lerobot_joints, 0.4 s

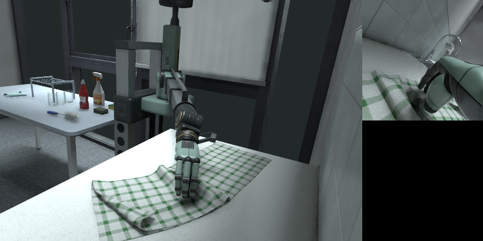R joints 54 89 234 224 -21 -24 22, 648 -867 933, 22 -44 -87, 39 -78 50, 20, tips 15 30 124, 21 65 125, 4 64 125, -13 66 122. Torso joints 559. Camera 869 -1353 1292, -45 84 -30, 87 49 7
{"j1.pos": 54.5, "j2.pos": 89.1, "j3.pos": 233.5, "j4.pos": 223.6, "j5.pos": -20.6, "j6.pos": -24.0, "j7.pos": 22.2, "grip.pos": 20, "thumb_x.pos": 14.6, "thumb_y.pos": 29.9, "thumb_z.pos": 123.9, "index_x.pos": 20.9, "index_y.pos": 64.7, "index_z.pos": 125.2, "middle_x.pos": 3.8, "middle_y.pos": 64.5, "middle_z.pos": 125.5, "ring_x.pos": -12.6, "ring_y.pos": 65.6, "ring_z.pos": 121.7, "t1.pos": 559.2}

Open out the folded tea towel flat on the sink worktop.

{"j1.pos": 51.7, "j2.pos": 86.7, "j3.pos": 236.8, "j4.pos": 227.1, "j5.pos": -40.4, "j6.pos": -13.6, "j7.pos": 41.7, "grip.pos": 25, "thumb_x.pos": 16.7, "thumb_y.pos": 24.8, "thumb_z.pos": 125.9, "index_x.pos": 20.8, "index_y.pos": 64.2, "index_z.pos": 125.7, "middle_x.pos": 3.8, "middle_y.pos": 64.8, "middle_z.pos": 125.2, "ring_x.pos": -12.6, "ring_y.pos": 65.8, "ring_z.pos": 121.7, "t1.pos": 559.1}
